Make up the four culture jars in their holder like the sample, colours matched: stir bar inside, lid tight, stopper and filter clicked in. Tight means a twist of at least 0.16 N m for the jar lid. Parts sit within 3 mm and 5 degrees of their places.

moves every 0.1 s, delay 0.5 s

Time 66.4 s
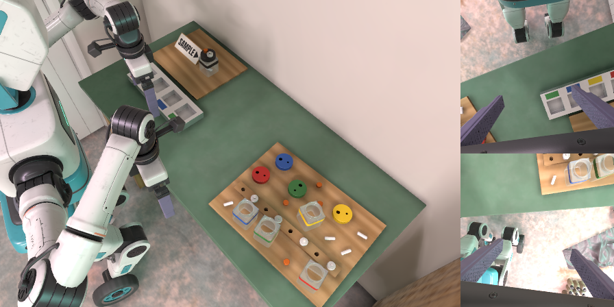C558 R458697347500600500547500412128e431651280 L442695420500600500452500588128e401656477

hold
B500500498
B500500492
B500500484
B500500475
R500500499 B500500468
L500500499 B500500461
B500500453
B500500446
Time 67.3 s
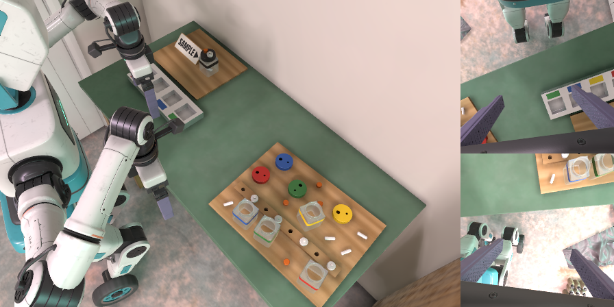C558 R458697345500600500546500411128e430651279 L442695419500600500454500589128e402656476

B500500441
R499500499 B500500436
B500500431
L500500499 B500500427
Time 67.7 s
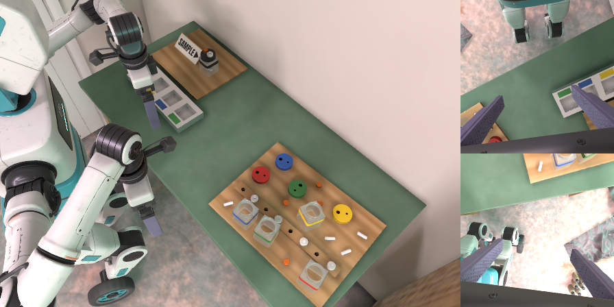C558 R453697335500600500536500407128e420651273 L445696409500600500463500593128e410656472

B500500423
B500500420
B500500419
B500500418
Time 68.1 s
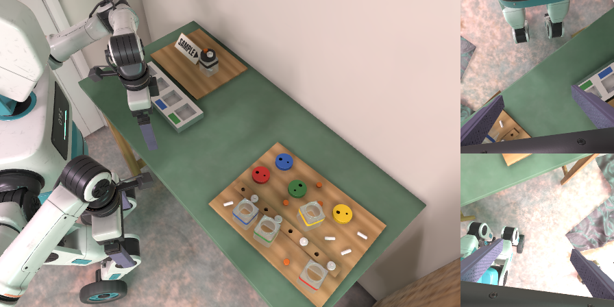C558 R439697315500600500516500401128e392651261 L448696389500600500484500599128e429656456

B500500418
B500500419
B500500420
B500500422
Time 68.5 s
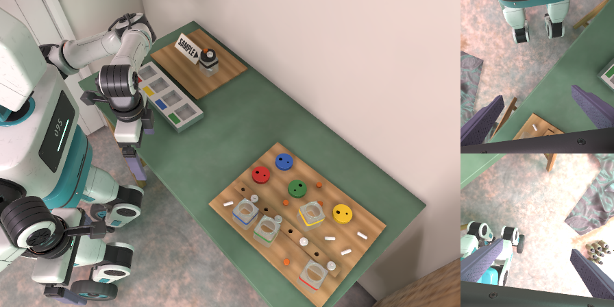C558 R423697299500600500495500400128e369651256 L447696370500600500505500600128e440656442

B500500425
B500500429
B500500434
B500500439
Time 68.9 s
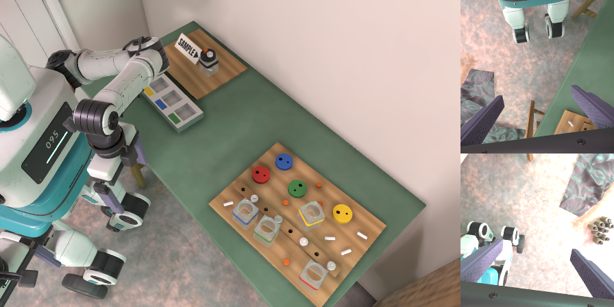C558 R399697285500600500470500405128e336651257 L440696347500600500530500595128e451656419

B500500445
B500500451
R501500500 B500500457
B500500465
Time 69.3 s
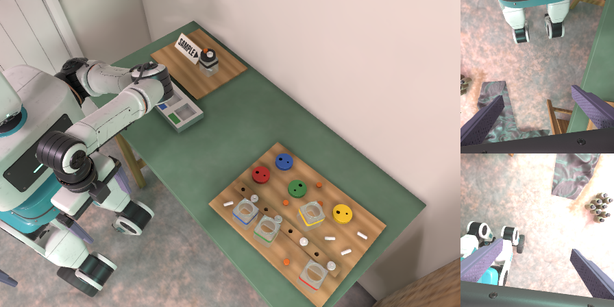C558 R375697277500600500449500414128e307651264 L429696329500600500550500586128e456656396

L501500501 B500500473
B500500481
B500500488
R501500500 B502500496
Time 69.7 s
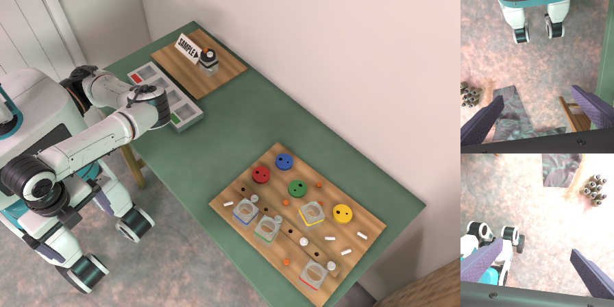C558 R357697276500600500436500423128e287651274 L419696318500600500564500577128e457656379

B512500500
B527500501
B542500500
B551500500
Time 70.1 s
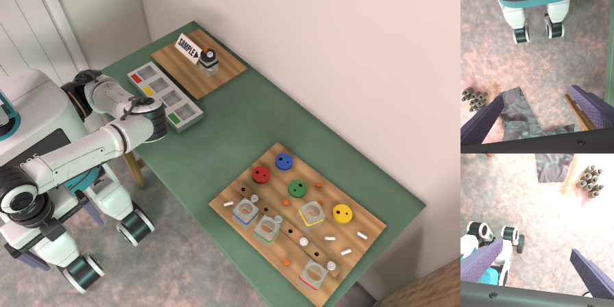C558 R349697276500600500430500428128e278651281 L414695314500600500569500572128e456656370

B553500500
B547500501
B536500501
B521500500
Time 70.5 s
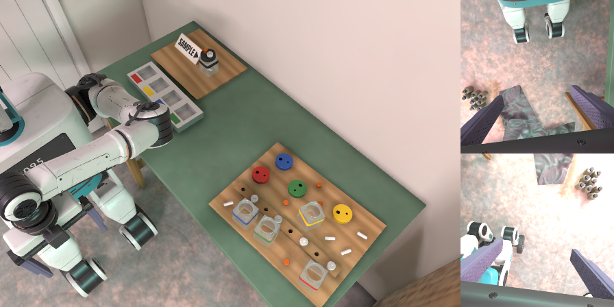C558 R354697271500600500430500428128e281651278 L419695308500600500570500572128e460656366

B506500501
B499500505
B498500510
B499500516
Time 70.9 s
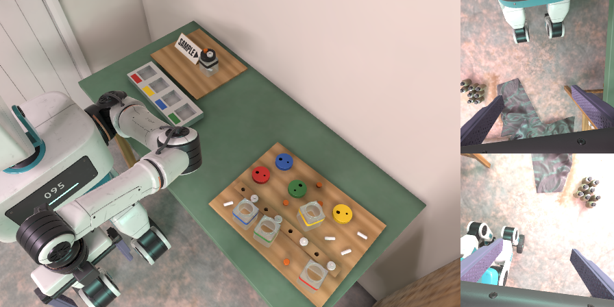C558 R371697255500600500430500428128e297651262 L436696293500600500569500572128e476656350

B500500522
L501500501 B501500528
R501500500 B501500533
B500500539
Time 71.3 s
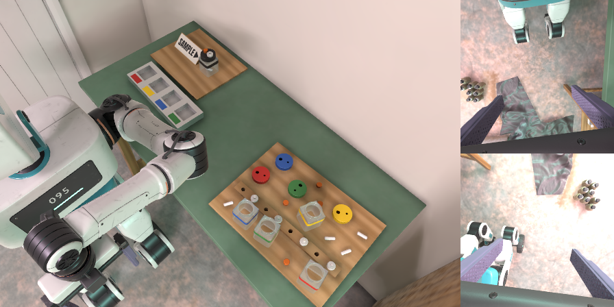C558 R374697253500600500431500427128e303651257 L438695292500600500568500573128e480656348

B500500544
B500500548
B500500553
B500500558
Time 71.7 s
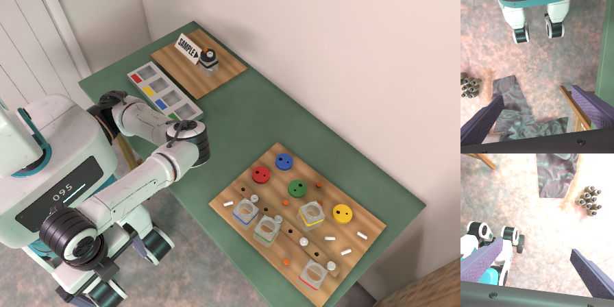C558 R382697253500600500437500423128e308651253 L443695296500600500563500577128e480656354

B500500562
B500500566
B500500569
R501500501 B500500572
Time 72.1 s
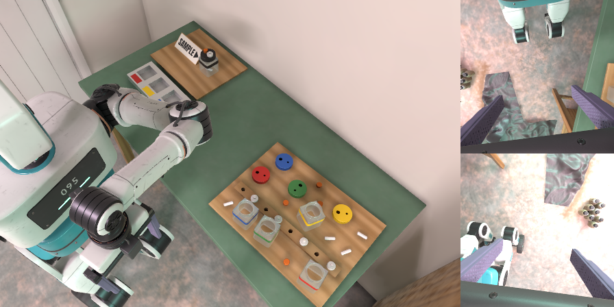C558 R397697254500600500448500415128e324651245 L452696306500600500552500585128e481656368

B500500575
B500500578
B500500580
L500500501 B500500582
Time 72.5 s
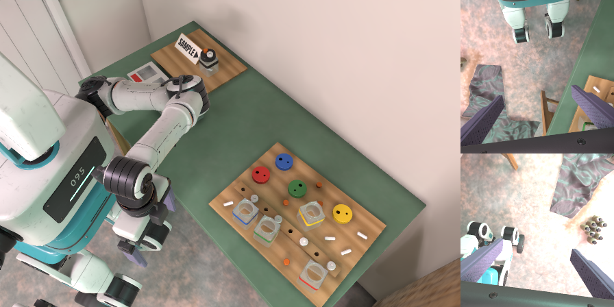C558 R418697260500600500465500406128e347650237 L462696321500600500534500594128e478656387

B500500584
B500500585
B500500585
B500500585
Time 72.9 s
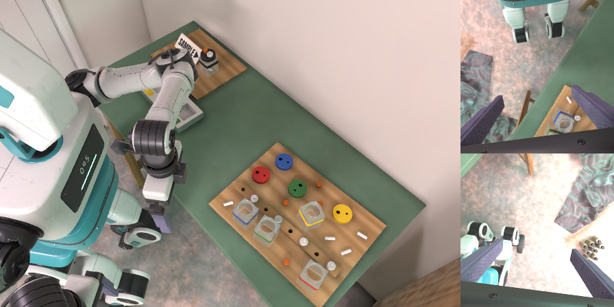C558 R441697272500600500488500401128e376650233 L469696341500600500512500599128e470656409

B500500585
B500500584
B500500583
B500500582
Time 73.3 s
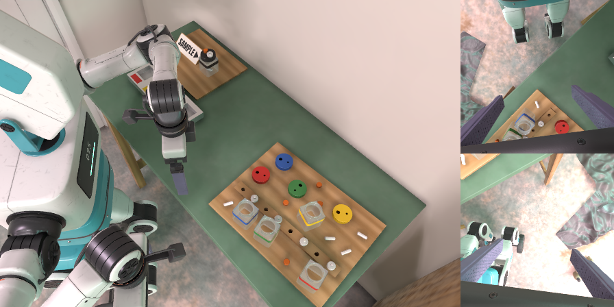C558 R462697291500600500514500401128e409650237 L472696366500600500486500599128e456656431

B500500580
B500500578
B500500575
B500500573
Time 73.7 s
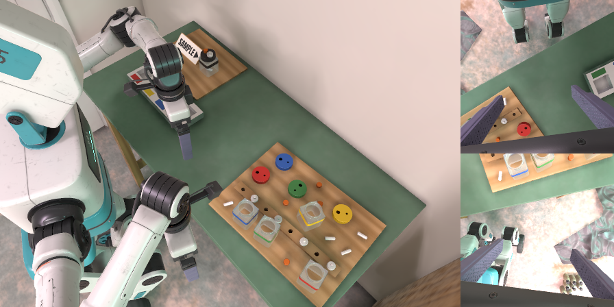C558 R478697315500600500539500408128e441650249 L468696389500600500461500592128e436656448

B500500569
B500500566
R500500499 B500500562
B500500558
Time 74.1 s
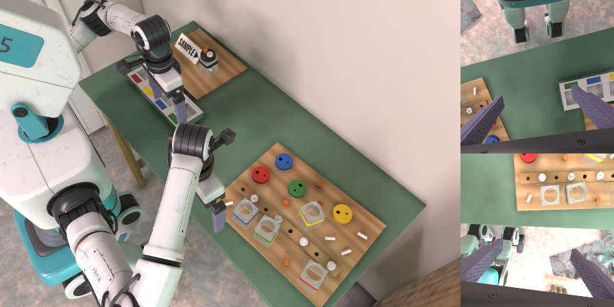C558 R487697343500600500562500421128e472650273 L457696412500600500438500578128e407656461

B500500553
L501500500 B500500548
B500500543
B500500538
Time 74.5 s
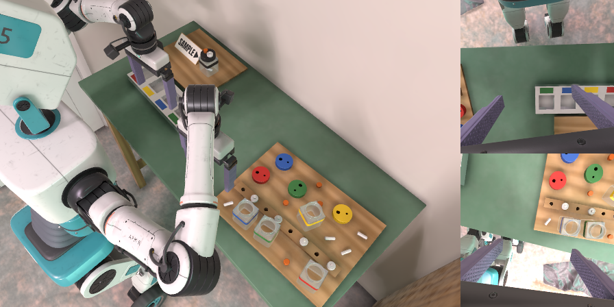C558 R489697363500600500575500434128e485650289 L447696426500600500425500566128e392656465

L500500499 B500500533
B500500528
B500500522
R500500499 B500500517
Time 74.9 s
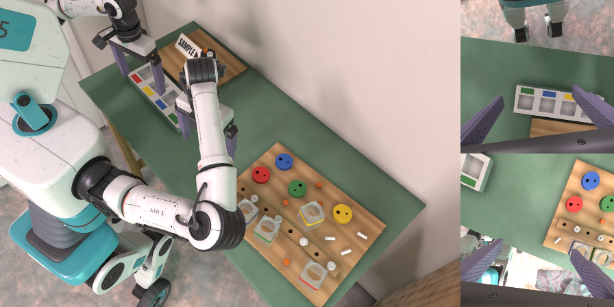C558 R487697380500600500585500447128e496650307 L437696436500600500415500553128e375656465

B500500511
hold
hold
hold
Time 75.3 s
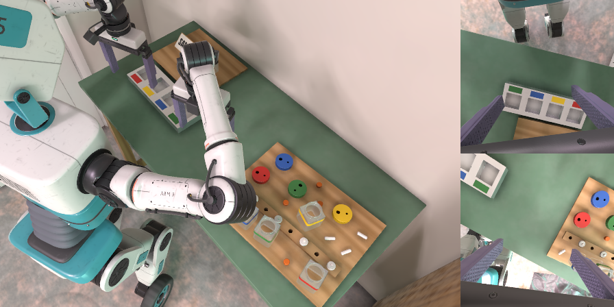C558 R485697391500600500589500455128e501650319 L429696441500600500411500545128e364656464

hold
hold
R500499500 L500499500
R500493500e500493500 L500493500e500493500
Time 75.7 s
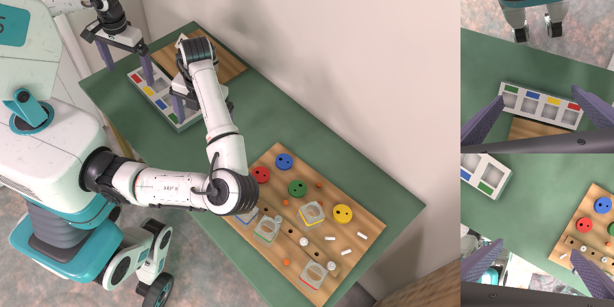C558 R484697393500600500590500457128e502651324 L427696442500600500409500542128e361656464

R500485500e500484500 L500485500e500484500
R500478500e500478500 L500478500e500478500
R500474500e499476500 L500474500e500476499
R500475500e499477500 L500474500e501477499
R500477500e499478500 L500477500e500478499
R500479500e500480500 L500480500e500480500
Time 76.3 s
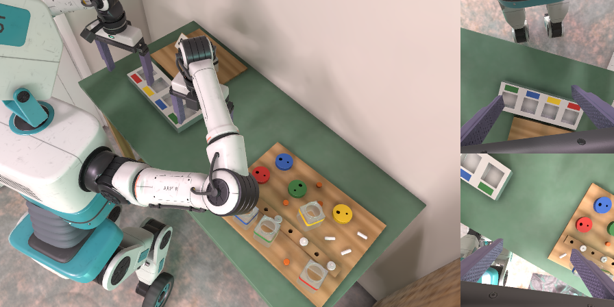C558 R484696393500600500590500457128e502650324 L427694442500600500409500542128e361655464

R500484500e501482500 L500484500e500482501
R500492500e502488500 L500492500e499488502
hold
hold
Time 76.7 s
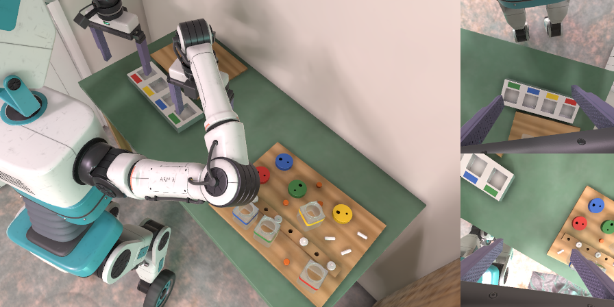C558 R484685393500600500590500457128e502639324 L427683442500600500409500543128e361645463

hold
hold
L498499501498498499500
L496500503496496498500e489499505
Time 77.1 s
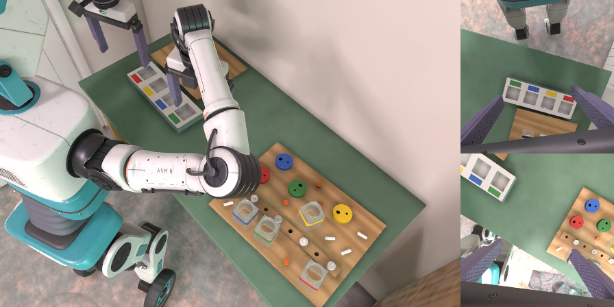C558 R484678393500600500590500457128e502632323 L427677442500600500409500542128e361637464

L494501506494494497500
L492502506493491496500
L489504507491489495500
L488504509489488494500
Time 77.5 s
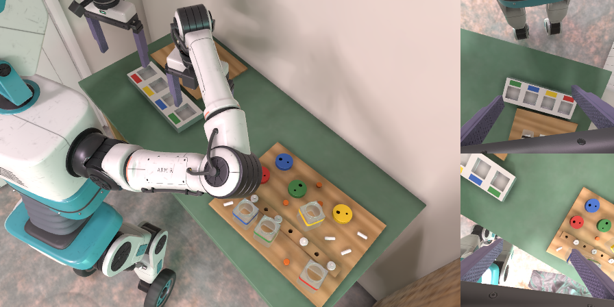C558 R484678393500600500590500457128e502632324 L427677442500600500409500542128e361637464

L487506510489487494500
L487507509489487494500
L487507508489488494500
L487508510489488494500
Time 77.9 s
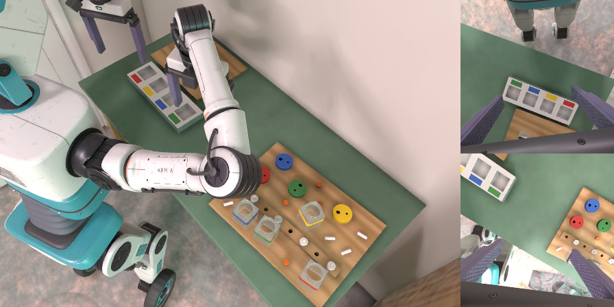C558 R484678393500600500590500457128e502632323 L425677444505600492406507533128e354639467

L487509511488487494500
L488509511488487494500
L489509511489488494500
L489510511489488494500
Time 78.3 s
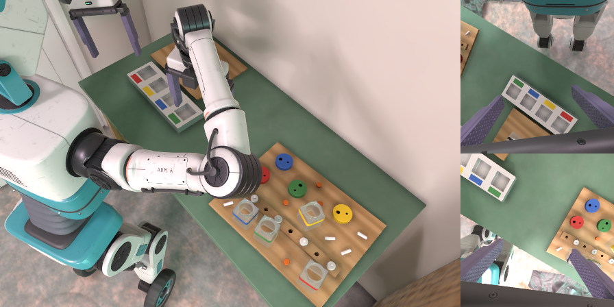C558 R484678393500600500590500457128e502632323 L419680448517596478403520513128e340647474

L488511511489487494500
L488511512489487494500
L488512512489488494500
L489513512489488494500
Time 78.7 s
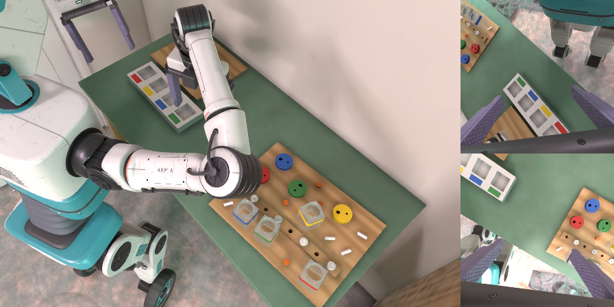C558 R484678393500600500590500457128e502632323 L414684453532589467405530489128e325656477

L489513513489487494500
L488513513489487494500
L487514512489488494500
L488514512489488494500e468509481
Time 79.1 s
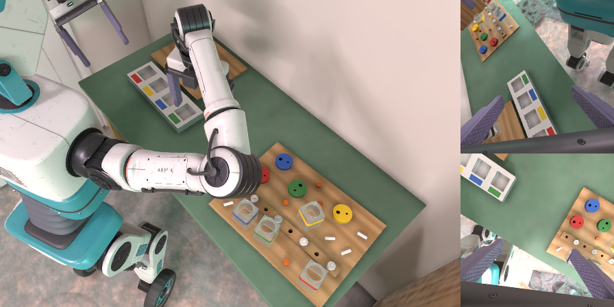C558 R484678393500600500590500457128e502632323 L409688458547579461413535466128e309666475

L487514513489487494500
L486515513489487494500
L486516513488488494500
L487516514488488494500
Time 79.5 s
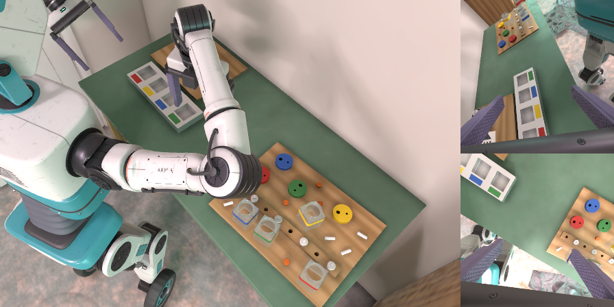C558 R484678393500600500590500457128e502632323 L404694463562567459425535444128e295674469

L487517515489487494500
L487517515489487494500
L487517515489487494500
L487518515490487494500
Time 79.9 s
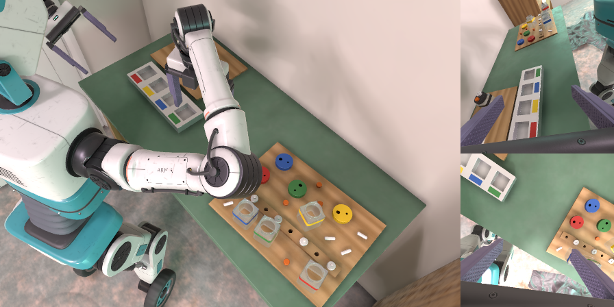C558 R484678393500600500590500457128e502632323 L398700469575554462441531425128e281678460

L487518514490487494500
L486518514489488494500
L488517513490490495500
L491515511492491496500
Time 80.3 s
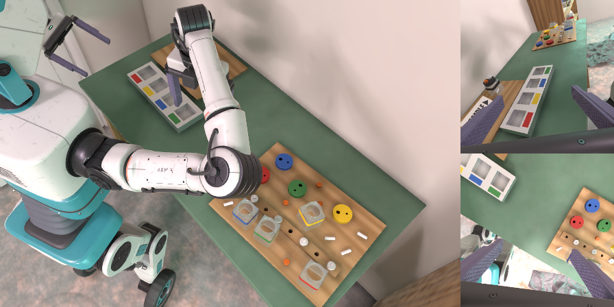C558 R484678393500600500590500457128e502632323 L392708475587540470459521411128e272679452

L494512507494493497500
L495509504496495498500
hold
L499501501
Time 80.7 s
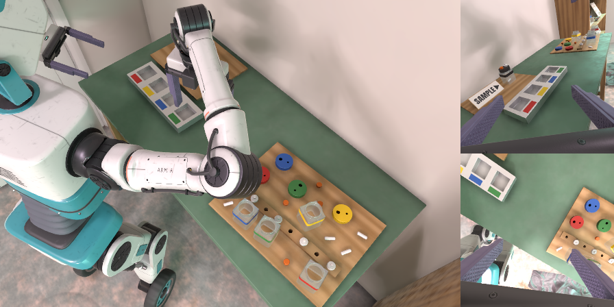C558 R484678393500600500590500457128e502632323 L385717482595526483481507402128e267679445

hold
hold
hold
hold
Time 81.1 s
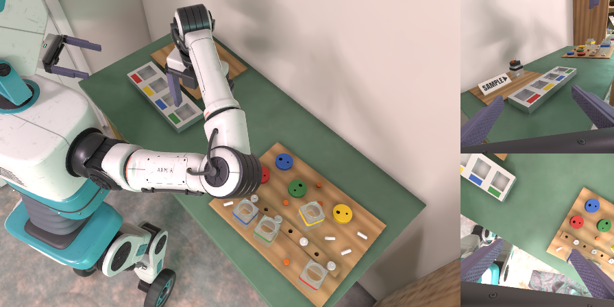C558 R484678393500600500590500457128e502632323 L383721485597521490490500401128e266680443

hold
L501499499
hold
L500500500
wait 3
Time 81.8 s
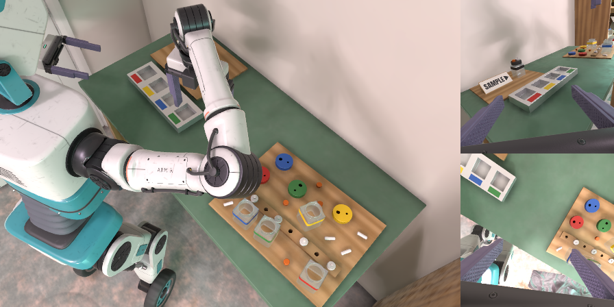C558 R484678393500600500590500457128e502632323 L383721485597521490490500400128e266680443

R501500499500501500500
R504501498500504499500
R507501497500506498500e497498496
R509502495499508498500e495496493
R511502493499511497500e494497492
R514502491500513496500e494498490
